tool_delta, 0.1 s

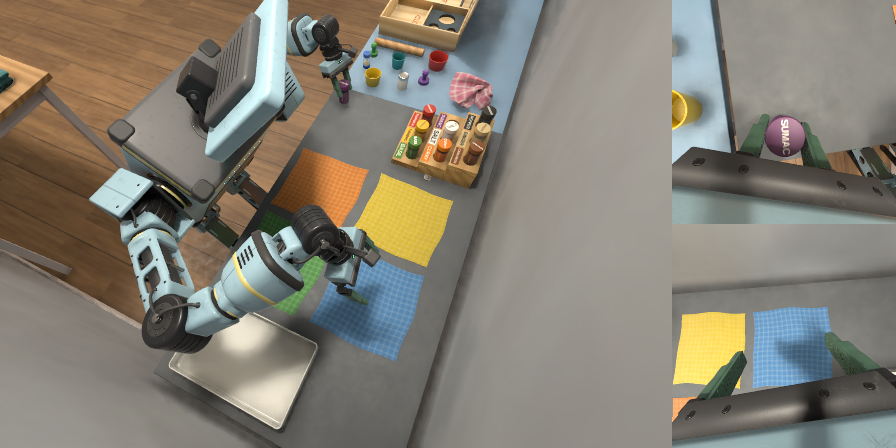R 41 703 224, 48 87 -13, -25 0 -97, 110. L -5 856 977, 27 93 -26, -70 0 -72, 41. Base. Camera 927, -4 89 45, 100 4 0

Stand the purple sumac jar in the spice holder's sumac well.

R500500500 L520496478500500499490 B500500500
